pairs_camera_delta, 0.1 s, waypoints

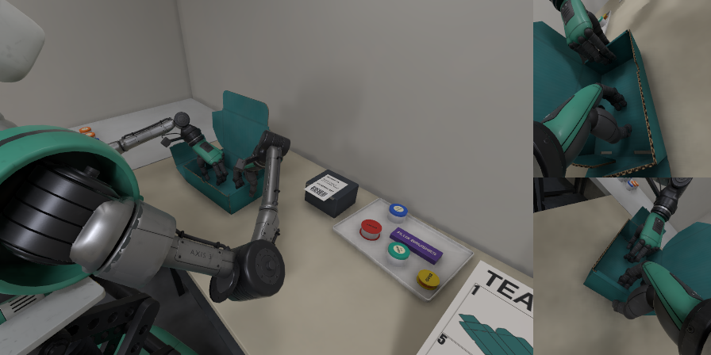R -61 41 863, 2 82 57, -72 -38 58, 24, tips 15 27 124, 24 66 126, 6 67 125, -10 43 75, -21 39 59. L -190 6 980, 2 81 58, -89 -25 39, 36, tips 14 -24 124, 24 -75 125, 6 -75 125, -10 -40 64, -21 -39 58. Base. Camera 576, -2 -82 -57

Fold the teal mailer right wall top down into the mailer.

R: position x=-1 y=+3 z=+2 rotation rx=-0.3 ry=+0.0 rz=-0.1 grip=-7 thumb thumb_x=+0 thumb_y=+3 thumb_z=+0 index index_x=+0 index_y=-5 index_z=+0 middle middle_x=+0 middle_y=-3 middle_z=+0 ring ring_x=+1 ring_y=-3 ring_z=-8 little little_x=+1 little_y=+0 little_z=-1 | L: position x=-3 y=+13 z=+11 rotation rx=-0.6 ry=-0.5 rz=+0.3 grip=+4 thumb thumb_x=+2 thumb_y=+4 thumb_z=+1 index index_x=-1 index_y=+1 index_z=+1 middle middle_x=+0 middle_y=-1 middle_z=+1 ring ring_x=+0 ring_y=+0 ring_z=+0 little little_x=+0 little_y=+0 little_z=-1 | base forward=+0 left=+0 turn_left=+0.0
